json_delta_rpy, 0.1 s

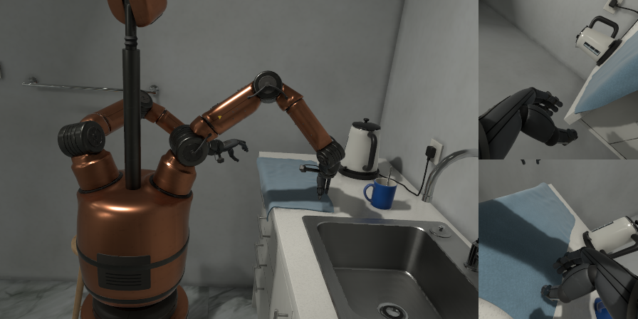R 67 -650 951, 0 0 -100, 97 -25 0, 34, tips 13 16 105, 18 63 106, 3 62 106, -10 63 102. L 448 -383 944, 37 -59 -72, -38 61 -70, 46, tips 12 -10 105, 18 -69 106, 3 -69 105, -10 -69 102. Camera -1311 -255 1590, 93 -6 -35, -4 -100 7

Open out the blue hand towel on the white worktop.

{"right": {"position": {"x": 11.0, "y": 1.3, "z": -2.7}}}
